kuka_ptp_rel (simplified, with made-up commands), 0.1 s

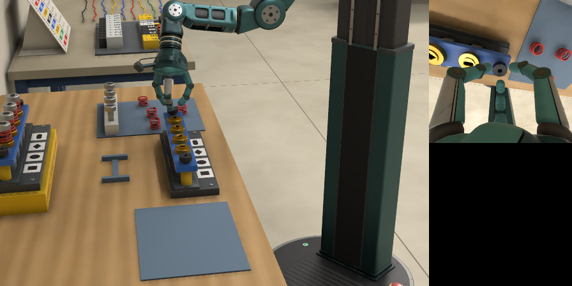R joints 35 31 68 35 -86 108, 510 -236 960, -3 -3 -100, -79 -61 5, 36, tips 0 -27 152, 23 13 152, -22 12 152. Torso joints 832. Base. Camera 1710 1141 1627, -65 -65 -40, -71 71 -1

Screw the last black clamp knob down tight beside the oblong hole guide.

PTP_REL {A1 0.21, A2 -0.01, A3 1.28, A4 0.60, A5 -0.90, A6 0.62}
GRIP(44.3)
